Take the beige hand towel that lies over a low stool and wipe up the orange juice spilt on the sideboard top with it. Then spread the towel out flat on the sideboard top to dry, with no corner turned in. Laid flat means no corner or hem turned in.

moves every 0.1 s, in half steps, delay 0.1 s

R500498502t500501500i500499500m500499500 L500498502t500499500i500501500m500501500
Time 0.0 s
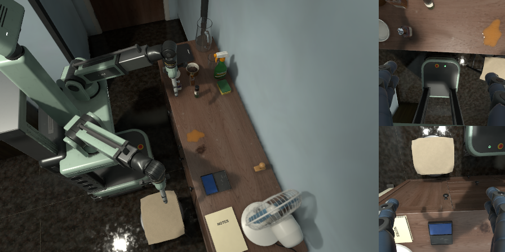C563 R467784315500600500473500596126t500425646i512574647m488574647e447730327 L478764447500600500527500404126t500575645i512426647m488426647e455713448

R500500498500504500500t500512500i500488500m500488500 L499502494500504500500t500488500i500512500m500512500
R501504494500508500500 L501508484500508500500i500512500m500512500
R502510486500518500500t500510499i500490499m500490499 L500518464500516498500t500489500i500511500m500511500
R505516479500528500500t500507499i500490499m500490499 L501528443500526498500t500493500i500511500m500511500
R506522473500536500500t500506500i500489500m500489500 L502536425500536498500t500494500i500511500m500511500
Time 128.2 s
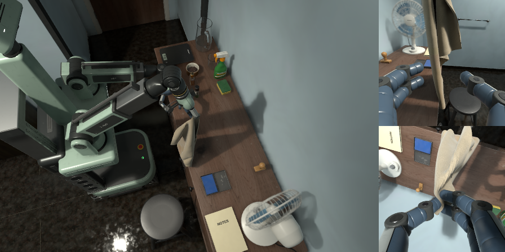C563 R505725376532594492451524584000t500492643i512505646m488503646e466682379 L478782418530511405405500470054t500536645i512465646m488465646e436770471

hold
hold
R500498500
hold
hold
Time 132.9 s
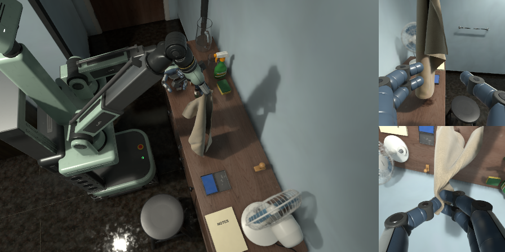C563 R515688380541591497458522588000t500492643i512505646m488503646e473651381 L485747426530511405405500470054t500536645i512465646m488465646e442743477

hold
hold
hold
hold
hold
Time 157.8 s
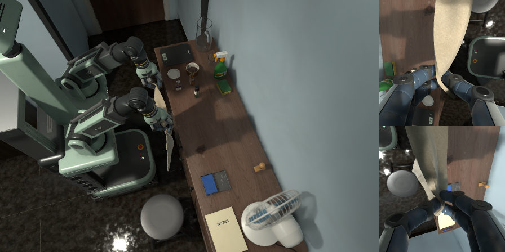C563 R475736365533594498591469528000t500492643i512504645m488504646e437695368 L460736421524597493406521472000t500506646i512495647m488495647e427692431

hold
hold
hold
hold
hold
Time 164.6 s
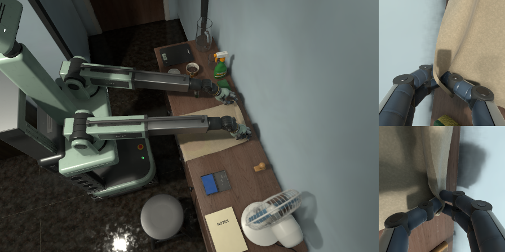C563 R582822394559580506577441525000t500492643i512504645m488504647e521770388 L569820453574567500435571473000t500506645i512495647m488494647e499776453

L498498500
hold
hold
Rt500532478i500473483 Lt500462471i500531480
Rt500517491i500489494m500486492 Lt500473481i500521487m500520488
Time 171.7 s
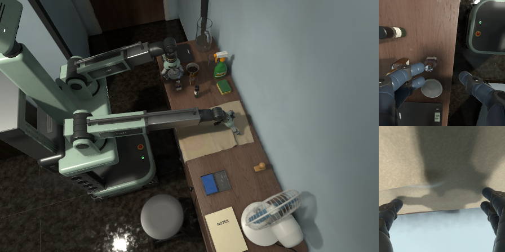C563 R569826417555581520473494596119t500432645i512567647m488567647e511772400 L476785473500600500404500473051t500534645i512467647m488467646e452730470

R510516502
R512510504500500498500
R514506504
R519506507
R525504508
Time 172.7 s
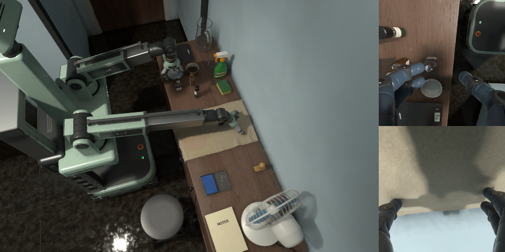C563 R576828419557579521473495596120t500431645i512568646m488567647e517776401 L476785473500600500404500473051t500534645i512467647m488467646e452730470

Rt500502501
Ri500499501
hold
hold
Rt500503500
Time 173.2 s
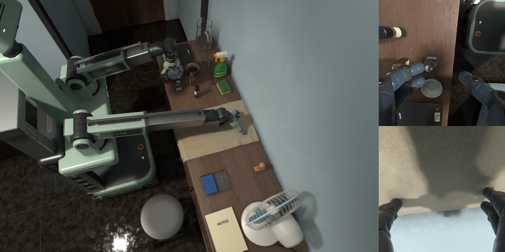C563 R577828419558579521473495596120t500431646i512568647m488567647e518776402 L476785473500600500404500473051t500534645i512467647m488467646e452730470

hold
hold
hold
Rt500502501
Ri500498500
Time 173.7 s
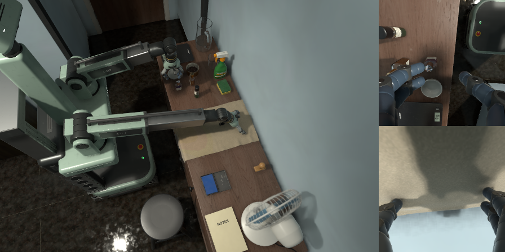C563 R577828419557579521473494596119t500431645i512568647m488567647e518776401 L476785473500600500404500473051t500534645i512467647m488467646e452730470

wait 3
Rt500503501
hold
hold
R500498502
R500490500
R495472495
R486452486i500499501
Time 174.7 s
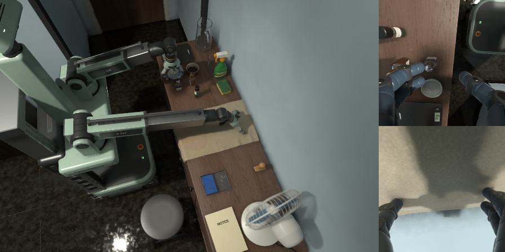C563 R577828419557579521473494596117t500433646i512567647m488567647e518775401 L476785474500600500404500473051t500534645i512467647m488467646e452730470

R468430469t500499500i500501500
R453418452
R439410436t500498499
R432408429
R425412421499500504500
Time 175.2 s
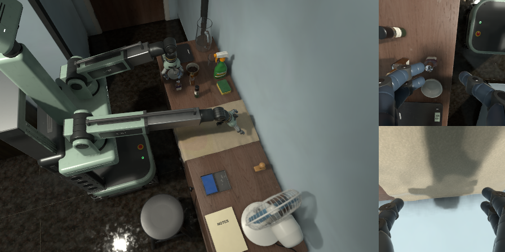C563 R569813411557579521473494596118t500432646i512567647m488567647e508761393 L476785473500600500404500474051t500534645i512467647m488467646e452730470

R422422417497500508500
R417438412494500515500
R413452407491500521500
R410464403490500525500
R408468403490500527500
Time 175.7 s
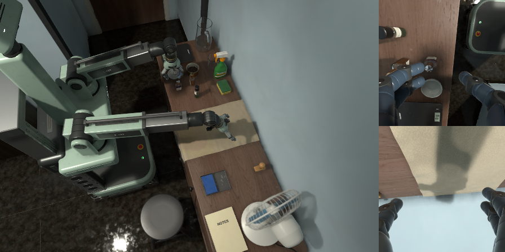C563 R553800395552583519473495596119t500432645i512567647m488568647e497749381 L476785473500600500404500473051t500534645i512467647m488467646e452730470

R406472400489498529500
R406472400489498529500
R406472400487498528500
R406472400487500528500
R406472400487500528500
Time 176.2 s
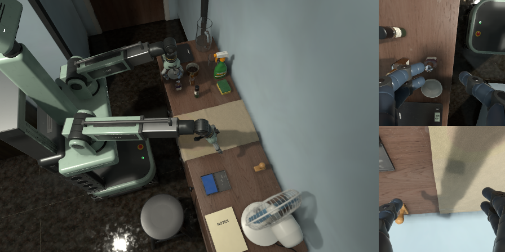C563 R533794374535593513473496596119t500432645i512567647m488568647e487740367 L476785473500600500404500473051t500534645i512467647m488467646e452730470

R407474398489500531500
R407474398489500531500
R408474401489500529500
R410474403487498528500
R417476410490498527500
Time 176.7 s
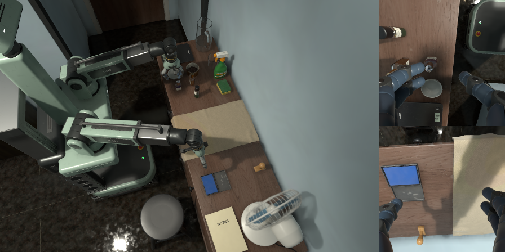C563 R511788351513599505473498596119t500432645i512567647m488568647e478732351 L476785473500600500404500473051t500534645i512467647m488467646e452730470

R433480427491500521500
R452484448494500515500
R472492471
R488496488497500506500
hold
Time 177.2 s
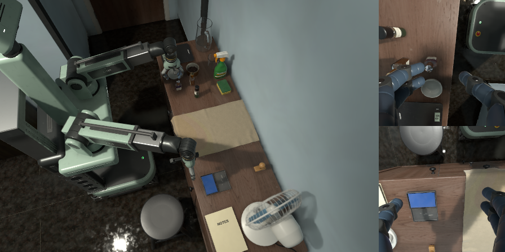C563 R499785339501600501473499596119t500432645i512567647m488568647e474729345 L476785473500600500404500473051t500534645i512467647m488467646e452730470

R500498500
hold
hold
R510502512500500498500
R522508526503500494500
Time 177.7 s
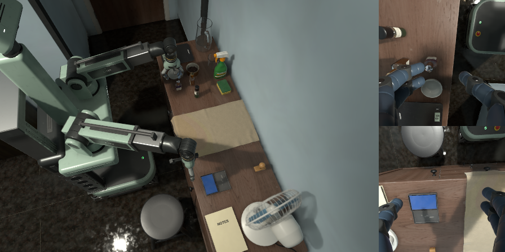C563 R499785339500600500473500596119t500432645i512567647m488568647e475729345 L476785473500600500404500474051t500534645i512467647m488467646e452730470

R543516551504500488500
R560524572506500485500
R575530589507500481500
R584534598509500479500
R587536601510500477500
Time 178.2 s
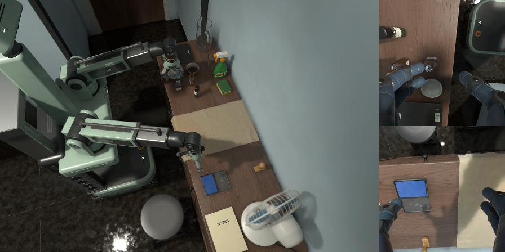C563 R512790353511599504473499596119t500432645i512567647m488568647e481734355 L476785473500600500404500473051t500534645i512467647m488467646e452730470

R587536603510502477500
R587536603510502475500
R587536603510502477500
R587536603510500475500
R587536603510500477500
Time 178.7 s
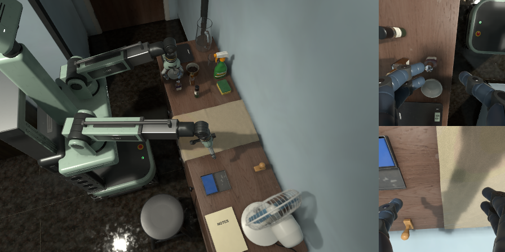C563 R529798372525596510474497596119t500432645i512567647m488568647e488740366 L476785473500600500404500474051t500534645i512467647m488467646e452730470

R587536603510500477500
R587536603510500477500
R585540602510500477500
R585544601508500475500
R584552598508502477500
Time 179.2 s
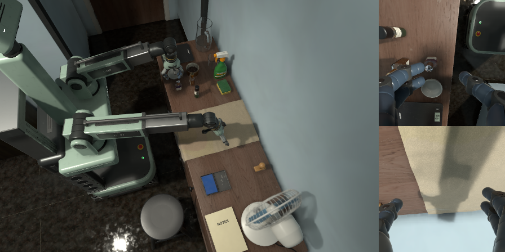C563 R548806394540590515473496596119t500432645i512567647m488568647e498750381 L476785473500600500404500473051t500534645i512467647m488467646e452730470

R580558594508502477500
R579564591509500479500
R575568587509500479500
R565564575507500483500
R551558559506500487500
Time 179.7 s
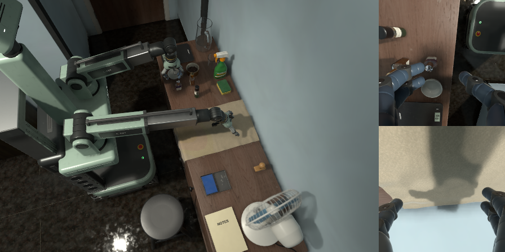C563 R566819413553582520473494596119t500432645i512567647m488568647e508764395 L476785473500600500404500474051t500534645i512467647m488467646e452730470

R533548538504500490500
R519540519
R509530507
R506522503
R506512503
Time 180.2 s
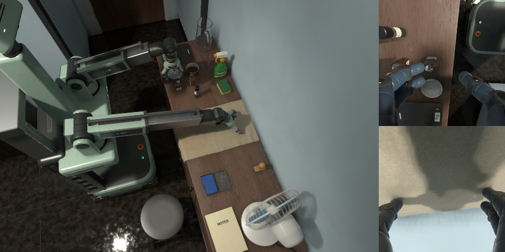C563 R572828419558579521473494596119t500431645i512567647m488568647e513776401 L476785474500600500404500473051t500534645i512467647m488467646e452730470

R508506503
R514506504500498500500
R519506505t500501501
R521506505502498500500
R521504505502498500500
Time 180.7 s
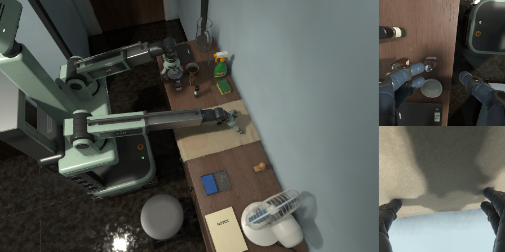C563 R575828420558578521472495596121t500430645i512568646m488568647e515777402 L476785473500600500404500473051t500534645i512467647m488467646e452730470

R517506505t500502501
R514506504i500498501
hold
Rt500503501
R504506501
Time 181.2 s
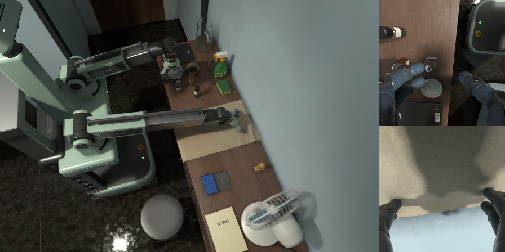C563 R577828421558578522472494596120t500430645i512568647m488568647e517777403 L476785473500600500404500474051t500534645i512467647m488467646e452730470

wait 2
Rt500503501i500498501
R502502500t500504501
R502496500
R498484498i500497500
R491466491t500503501
R479444477i500499500
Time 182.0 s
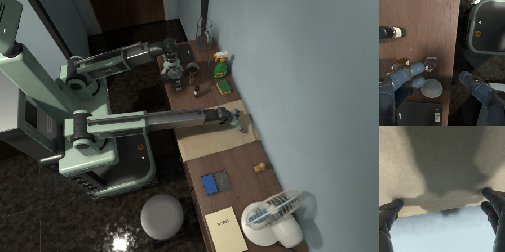C563 R577827421558578522472494596116t500434646i512565647m488568647e517775402 L476785474500600500404500473051t500534645i512467647m488467646e452730470

R462424460t500499500i500502500
R446412443t500498499
R436408431t500498499
R429408424
R424416419497500504500t500499500
